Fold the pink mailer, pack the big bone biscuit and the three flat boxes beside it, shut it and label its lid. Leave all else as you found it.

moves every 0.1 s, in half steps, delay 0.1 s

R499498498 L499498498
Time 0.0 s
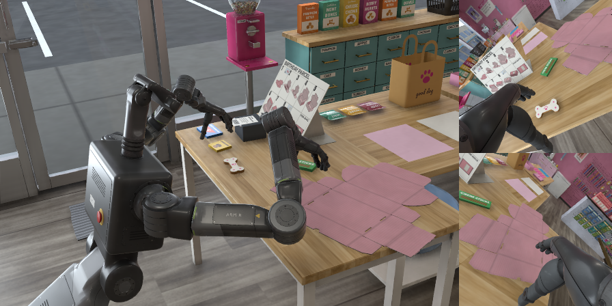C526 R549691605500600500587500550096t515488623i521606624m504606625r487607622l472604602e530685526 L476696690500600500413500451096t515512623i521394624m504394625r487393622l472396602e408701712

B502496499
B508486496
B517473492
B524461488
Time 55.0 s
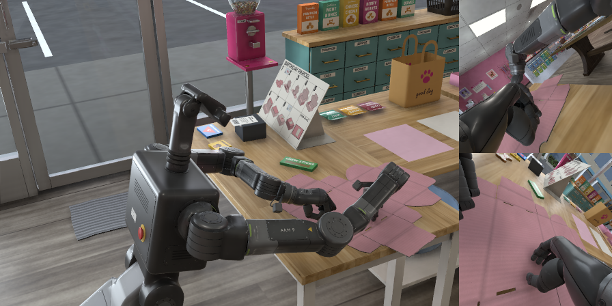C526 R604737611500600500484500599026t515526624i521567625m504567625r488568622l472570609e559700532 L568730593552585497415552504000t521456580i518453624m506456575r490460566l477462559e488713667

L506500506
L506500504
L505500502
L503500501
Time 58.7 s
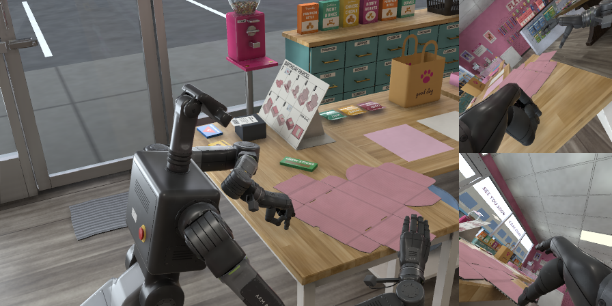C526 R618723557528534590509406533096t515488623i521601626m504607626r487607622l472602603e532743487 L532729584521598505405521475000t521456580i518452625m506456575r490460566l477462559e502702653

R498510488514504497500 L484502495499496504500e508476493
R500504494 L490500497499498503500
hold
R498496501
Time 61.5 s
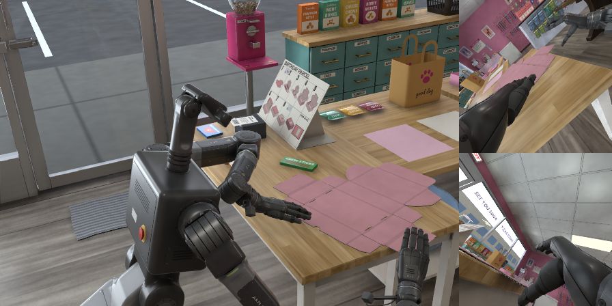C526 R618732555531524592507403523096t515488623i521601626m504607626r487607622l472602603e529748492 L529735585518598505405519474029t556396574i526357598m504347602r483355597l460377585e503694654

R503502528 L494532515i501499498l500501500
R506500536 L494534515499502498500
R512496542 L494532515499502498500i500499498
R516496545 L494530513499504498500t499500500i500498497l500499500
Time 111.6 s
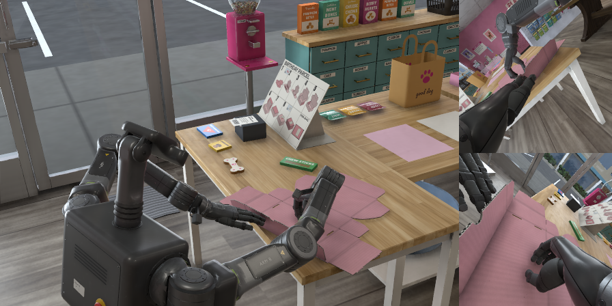C526 R549738606499600500452499588020t520530623i521564624m504566624r488571622l472573610e533699516 L493737582520598505405521476029t556396574i527357596m504347602r483358601l461379588e397677619

L508494506500500506500r499497496
Rt495495501 L517488511498500511500r499497496
R505522496 L520480514496500520500
L520476516495500527500
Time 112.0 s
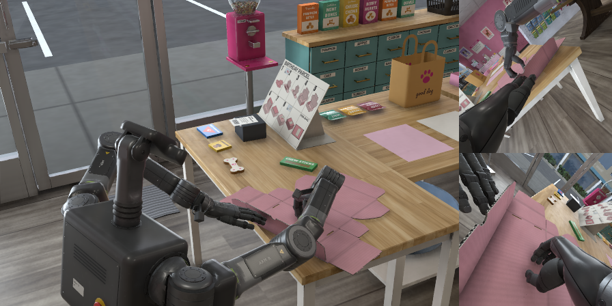C526 R549738606500600500452499588021t520530623i521565624m504567624r488571622l472573610e533698516 L494736583516599504404517476029t556396574i527357596m504347602r483356598l461379588e398675619

L522476520493500530500r499499499
L522476520491500530500
L522480520491500530500
L523484517493500530500
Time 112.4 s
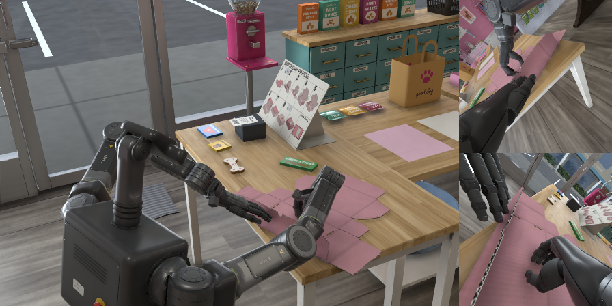C526 R549738606500600501452499588021t520530623i521565624m504567624r488571622l472573610e533698516 L497731587497600499403497475029t556396574i527357596m504347602r483356598l461379588e406666617

L520492514493500523500r498498498
L517498513496500514500l500501500
L513506513498500507500
L510508509499500504500r499497497
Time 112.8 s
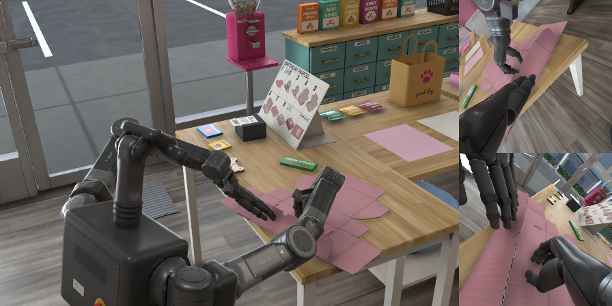C526 R549738606500600501452499588021t520530623i521565624m504567624r488571622l472573610e533698516 L500729590482598495405481476029t556396574i527357596m504347602r482356598l461379588e413663615

L506508506r499497497l499496495
hold
Lm499499499r499498498
Lr499500499
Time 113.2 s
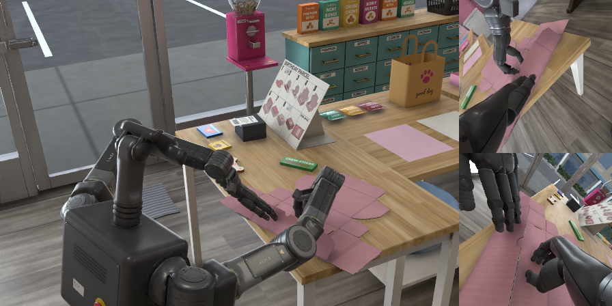C526 R549738606500600501452499588021t520530623i521565624m504567624r488571622l472573610e533698516 L501730591481598495405481476029t556396574i527357596m505348603r482353596l461380589e414664615

hold
Lm498498499r501502502
Lr501500500
Lm498498498r501501500
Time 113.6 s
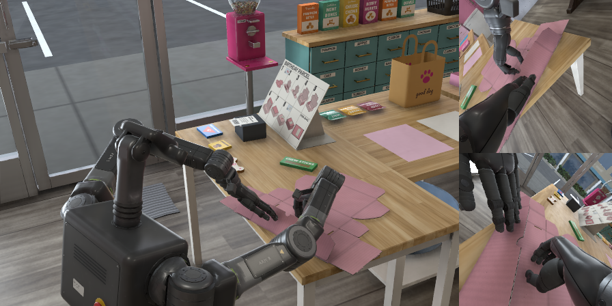C526 R549738606500600501452499588021t520530623i521565624m504567624r488571622l472573610e533698516 L501730591481598495405481476029t556396574i527357596m505348603r481356599l461380588e414664615

Lr500501500
Lm498498497
Lr500496495
L497502497501498502500m497496496r500495494
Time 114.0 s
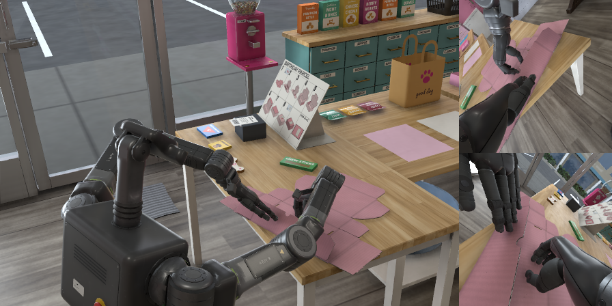C526 R549738606499600501452499588021t520530623i521565624m504567624r488571622l472573610e533698516 L501730591481598495405481476028t556396574i527357596m505349605r483360603l461379588e414664615

L490496491499498498500
L485496486502498493500m497496495
L485502486504498486500m498497495e474496505
Re499510498 L485510486505500484500m498497495r500501500
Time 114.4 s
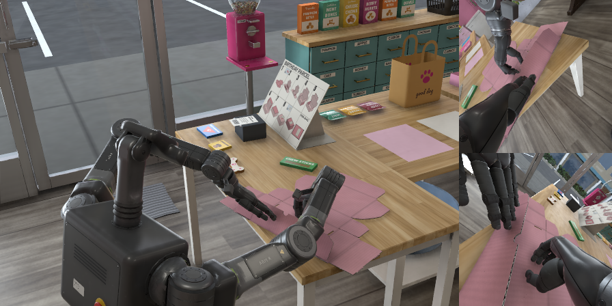C526 R549738606499600501452499588021t520530623i521565624m504567624r488571622l472573610e533698516 L499729590484599496404484476029t556396574i527357596m504347603r483358601l460379588e412663616

L487512487504500482500m498497495r500497496
L487512487504500482500m498499498
L487518486504500482500m499499498
L488516485505500479500m499499499
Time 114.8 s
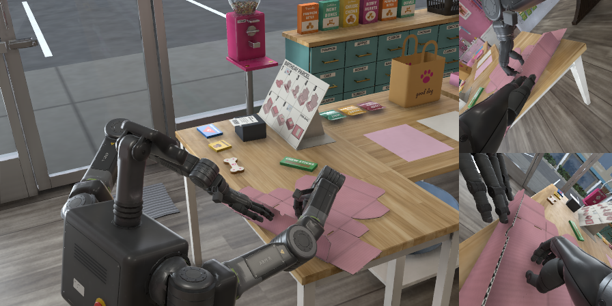C526 R550738606500600501452499588022t519529623i521565624m504567624r488571622l472573610e533698516 L497731587497600499403497475031t556396574i527357596m503344598r483359602l460379588e406664617

R502524495 L488516485505500479500m500499500
L488518485504500482500m501500500
L486524484504500482500m501503504
L480522484503504484500m501503504
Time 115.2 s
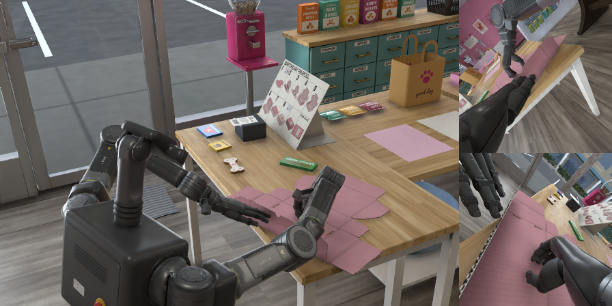C526 R550738606500600501452499588022t518529623i521565624m504567624r488571622l472573610e533698516 L495735584512599503404512476031t556396574i527357596m503344598r483358601l460379588e401671618

L470512487502508489500m501502503
L461502497501512496500
L454494507500516500500
L457488515499516503500
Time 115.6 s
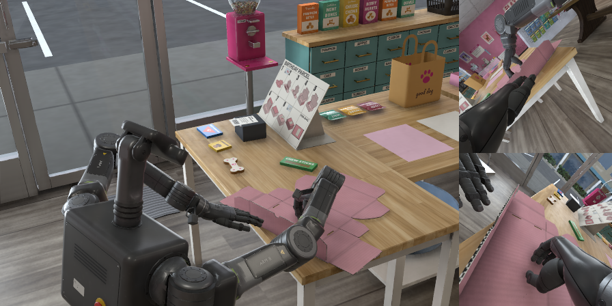C526 R550738606500600501452499588022t518529623i521565624m504567624r488571622l472573610e533698516 L489738582521598504404521481030t556396574i527357596m504347602r483358601l460379588e392676619

L464484519499516504500
L474484517500516506500
L486488513499514504500r500501500l500501500
L493490509499508503500r499497496
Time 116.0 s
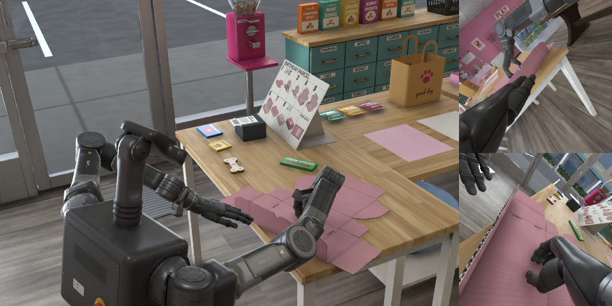C526 R550738606500600501452499588022t518529623i521565624m504567624r488571622l472573610e533698516 L481735586519598502402519492029t556396574i527357596m504347602r483358601l460379588e380674617

L498494505e494488496
Re497510499 Ll499496495
hold
hold
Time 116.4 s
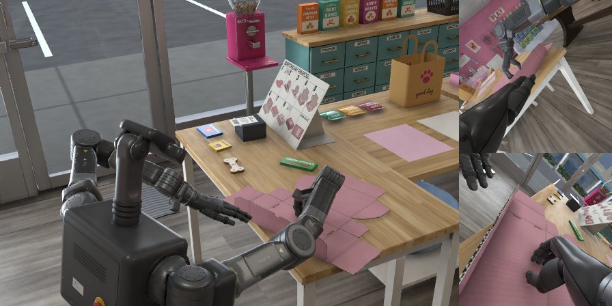C526 R550738606500600501452499588022t518529623i521565624m504567624r488571622l472573610e532697516 L480733587518598501402518496029t556396574i527357596m504347602r483358602l461382591e378671616

Lr500497496
hold
R504512494t497495502i500505502m500503501r500501500 L498496501500502500500
R504492494t497491502i500509502m500507501r500504500l500504500 L491488505500504500500
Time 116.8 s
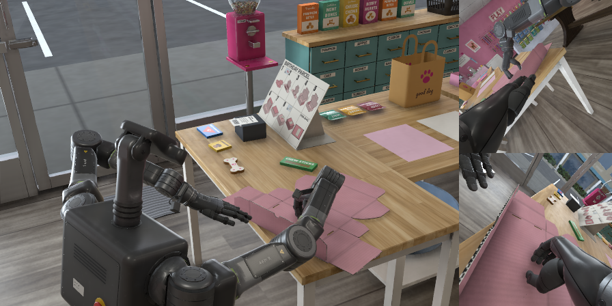C526 R550738606500600500452499588023t518529623i521565624m504568624r488571622l472573610e533698516 L480734587518598500402518496029t556396574i527357596m504347602r483358601l460380588e377672616

R502466495t497486501i500513501m500511501r500508500l500508500 L481476513501506497500
R499434498t498487500i500513500m500510500r500509500l500509500 L472468518501506497500
R497420497502502499500 L467464520501508496500
R497432497502506499500t500496500i500503500 L467464522499508496500
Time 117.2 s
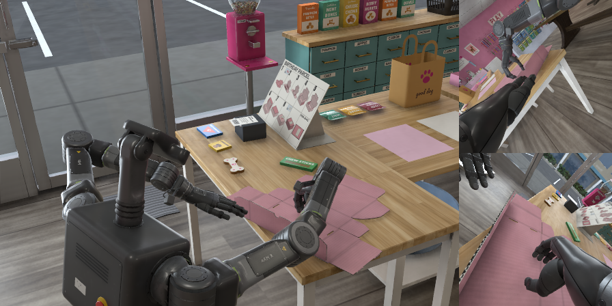C526 R550729606500600500453500588048t515516624i521579625m504579625r488579622l472581610e534695516 L476729591519598500402519500029t556396574i527357596m504347602r483358601l460379588e370671614

R500450494500512500500 L469468526499508496500e453500480
R497458491500520500500e517496481 L471474527501508497500
R492460484500526500500 L472478529501510496500e460512482
R488472477498528501500e533524467 L474488530499510498500
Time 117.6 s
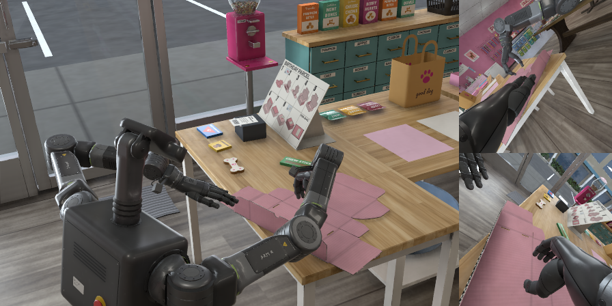C526 R549718605501600501462500593052t515513624i521580625m504580625r488581622l472582610e535690514 L469723596522598499403522506029t556396574i527357596m504347602r483358601l460379588e359672610

R484460478500528500500 L478486535501508496500e474512486
R478478472499530503500e525520468 L476500536
R475464471503530501500 L480492539501504497500
R472482463500528500500 L478502535500504500500
